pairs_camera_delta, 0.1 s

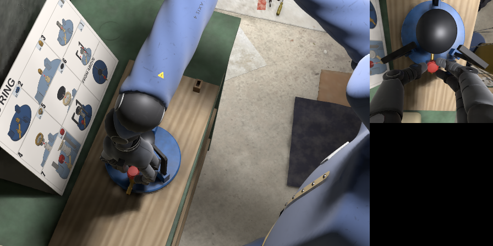R -126 111 1457, -2 41 91, 95 28 -11, 18, tips 0 -21 176, 15 19 178, -15 21 177. Camera 1428, 6 -48 -88

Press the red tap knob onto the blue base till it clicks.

position x=-1 y=+1 z=+3 rotation rx=+0.1 ry=+0.0 rz=+0.0 grip=-15 thumb thumb_x=+0 thumb_y=+15 thumb_z=-5 index index_x=+0 index_y=-14 index_z=-5 middle middle_x=+0 middle_y=-12 middle_z=-4
